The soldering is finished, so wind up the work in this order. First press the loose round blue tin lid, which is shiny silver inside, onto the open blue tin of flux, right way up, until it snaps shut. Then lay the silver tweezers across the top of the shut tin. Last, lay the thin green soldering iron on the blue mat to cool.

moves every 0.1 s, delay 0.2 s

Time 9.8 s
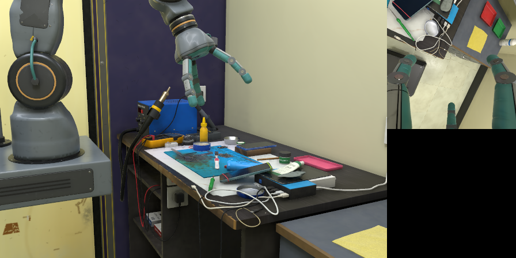C510 R511517467541590484533470411142t500418647i571541647m429541647e425411466

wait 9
Rt500501500i499500500m501500500
R502504503500496502500t500512500i490494500m510494500
R504508507501492505500
R506514511502487507500t500511499i491495499m509495499
R507518514502484508500t500507499i491495499m509495499
R509520516503481508500t500506500i490495500m510495500
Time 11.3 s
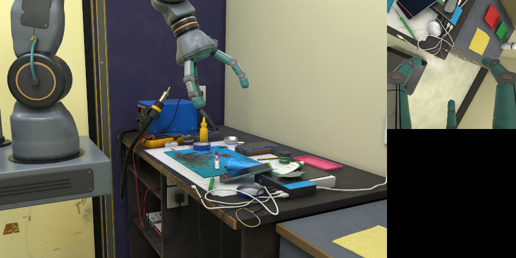C510 R512520469537592488542472414123t500430647i561535647m439535647e429412467

R509521517504480508500t500505500i496497500m504497500
R509521518505479508500t500506500i495497500m505497500
R509521518506479506500t500503500i499499500m501499500
R509521519506479505500t500504501i487493500m513493500
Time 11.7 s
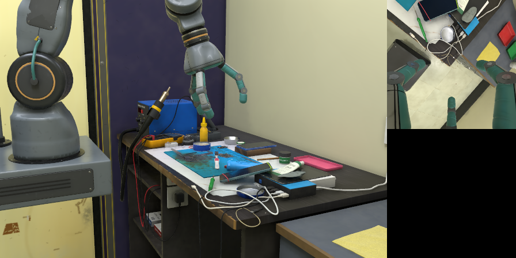C510 R515527476529596500564481425107t500438647i553530647m447530647e439414468

R510521519507479504500t500501500i499499500m501499500
R509521519508479503500t500504500i494497500m506497500
R509520519509479501500t500502500i504503500m496503500
R509519520511480499500t500501500i503502500m497502500
